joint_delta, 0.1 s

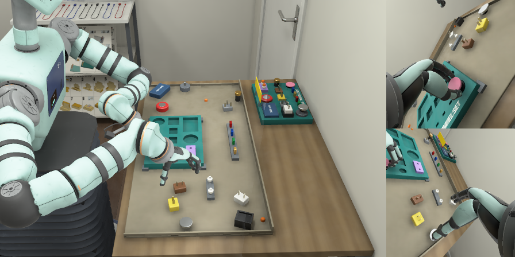R joints 41 84 -26 119 99 -69 33, 485 -286 948, 0 0 -100, 85 52 0, 81, tips 13 -10 103, 18 89 104, 3 89 105. L joints 66 12 -68 113 67 -136 125, 401 -79 858, 11 9 -99, -96 26 -9, 31, tips 12 -16 105, 18 -60 105, 3 -60 106. Torso joints 205. Base. Camera 513 -1069 1670, 1 81 -59, 100 -2 -1

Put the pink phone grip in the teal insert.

Rt500500500 L499496499499500497503485t500488498i500507498m501504499 B500500500
